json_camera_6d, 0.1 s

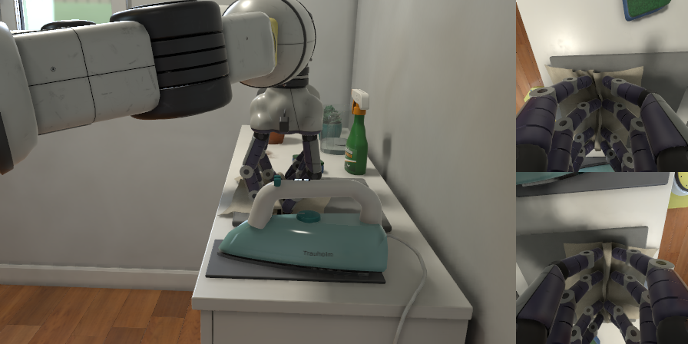R 55 55 1076, -2 96 29, -100 -4 7, 17, tips 29 -9 235, 29 33 234, -29 33 234, -29 -9 235. L 66 9 1228, -3 96 27, 100 5 -6, 20, tips 30 11 234, 29 -34 234, -29 -13 235, -29 12 235. Camera 1201, 2 -96 -29
{"right": {"position": [0.055, 0.055, 1.076], "rotation": [-0.079, 0.285, -0.955, -0.997, -0.038, 0.071], "gripper": 0.017, "thumb": [0.029, -0.009, 0.235], "index": [0.029, 0.033, 0.234], "middle": [-0.029, 0.033, 0.234], "ring": [-0.029, -0.009, 0.235]}, "left": {"position": [0.066, 0.009, 1.228], "rotation": [0.074, -0.272, 0.960, 0.997, 0.045, -0.064], "gripper": 0.020, "thumb": [0.030, 0.011, 0.234], "index": [0.029, -0.034, 0.234], "middle": [-0.029, -0.013, 0.235], "ring": [-0.029, 0.012, 0.235]}}

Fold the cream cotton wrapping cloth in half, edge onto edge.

{"right": {"position": [0.054, 0.057, 1.077], "rotation": [-0.080, 0.286, -0.955, -0.997, -0.043, 0.071], "gripper": 0.013, "thumb": [0.029, -0.006, 0.234], "index": [0.029, 0.030, 0.234], "middle": [-0.029, 0.030, 0.234], "ring": [-0.029, -0.005, 0.233]}, "left": {"position": [0.066, 0.010, 1.227], "rotation": [0.083, -0.271, 0.959, 0.996, 0.048, -0.072], "gripper": 0.017, "thumb": [0.030, 0.007, 0.234], "index": [0.029, -0.034, 0.234], "middle": [-0.029, -0.011, 0.234], "ring": [-0.029, 0.010, 0.234]}}
